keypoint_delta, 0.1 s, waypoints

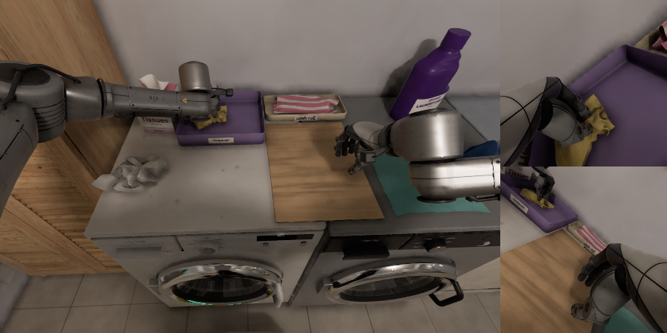R 242 449 410, -2 100 9, -20 -10 98, 39, tips 14 23 134, 25 79 135, 6 78 135, -11 79 131. L -125 516 697, 0 100 8, 1 8 -100, 0, tips 18 -45 133, 26 -61 136, 7 -61 135, -11 -55 131. Base. Head 0 49. Camera 551, 0 76 66, 100 0 0

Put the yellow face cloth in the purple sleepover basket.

R500499499502501497499500505t500500500i500499500r500500500 L503505501499500494499501494t501485494i498512495m500506497r500499500 B501500500 E502502
